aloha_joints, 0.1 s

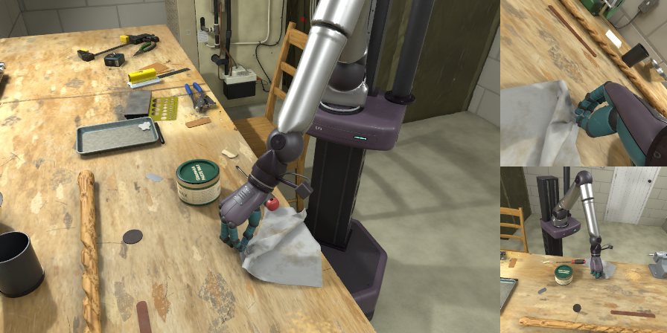R joints -7 39 -12 107 101 -12 -73, 581 -68 814, 0 0 -100, 85 -53 0, 0, tips 15 41 123, 24 53 125, 6 53 124, -10 41 59, -21 41 54. Torso joints 622. Camera 1119 196 1439, -74 -34 -57, -42 91 1
[-0.116, 0.686, -0.205, 1.865, 1.760, -0.201, -1.266, 0.00, 0.015, 0.041, 0.123, 0.024, 0.053, 0.125, 0.006, 0.053, 0.124, -0.010, 0.041, 0.059, -0.021, 0.041, 0.054, 0.622]

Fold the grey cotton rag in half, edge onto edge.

[-0.116, 0.689, -0.204, 1.864, 1.760, -0.201, -1.266, 0.00, 0.017, 0.054, 0.118, 0.022, 0.047, 0.122, 0.006, 0.047, 0.121, -0.010, 0.042, 0.056, -0.021, 0.041, 0.052, 0.622]
